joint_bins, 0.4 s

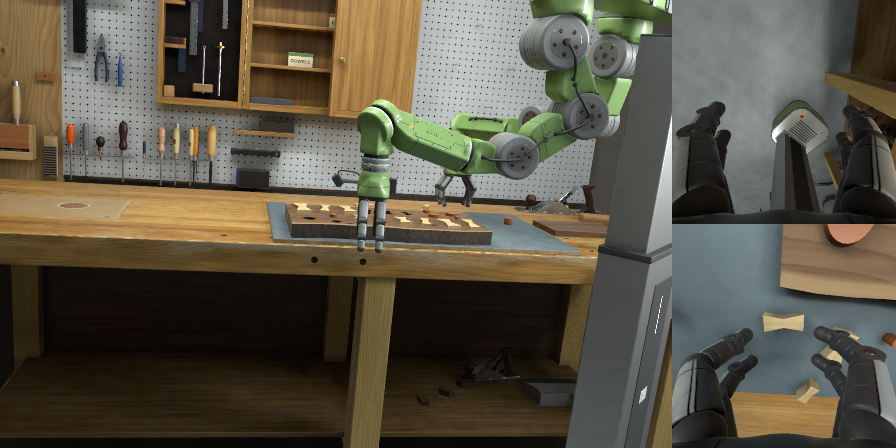R joints 13 14 56 18 33 -106 -35, 584 -318 944, 0 -1 -100, 57 82 -1, 68, tips 18 -42 147, 18 42 147, -18 42 147, -18 -41 147. L joints 51 -29 72 63 51 -136 131, 310 479 983, -1 0 -100, 65 -76 0, 126, tips 18 74 147, 18 -74 147, -18 -74 147, -18 74 147. Torso joints 841. Base. Camera -543 1576 1315, 64 -74 -22, -74 -67 8

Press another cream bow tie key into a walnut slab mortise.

128 134 108 128 119 147 119 137 128 128 128 128 128 128 128 128 128 128 128 128 128 128 128 128 128 128 128 255 128 128 128 128 128 128 128 128 128 128 128 128 128 128 128 128
